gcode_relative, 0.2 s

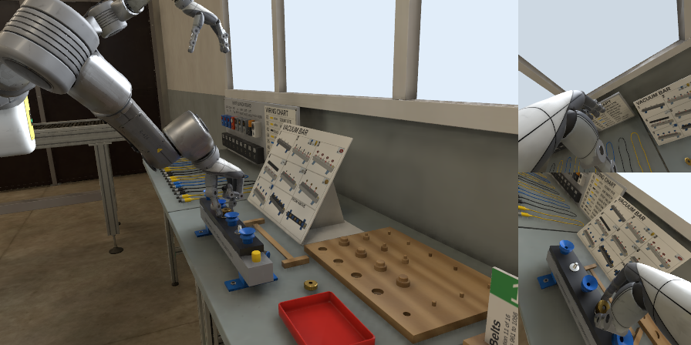R 497 -416 96, -1 0 -100, 96 27 -1, 12, tips 15 31 134, 16 70 136, 7 47 73, -11 44 65. L 674 -30 506, 0 0 -100, -100 0 0, 104, tips 9 10 133, 25 -112 135, 6 -113 135, -11 -113 131. Camera 85 -1242 415, 51 82 -24, 84 -54 -5

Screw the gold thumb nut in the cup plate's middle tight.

T1 G91 G1 X0.8 Y-0.7 Z0.6 A0.0 B-0.2 C-18.9 S0.0
T1 M100 (thumb) 0.2 1.9 -0.3
T1 M100 (index) 0.6 -2.7 -1.0
T1 M100 (middle) 0.0 0.0 -1.0
T1 M100 (ring) 0.0 0.6 -1.9
T2 G91 G1 X0.0 Y-0.2 Z0.0
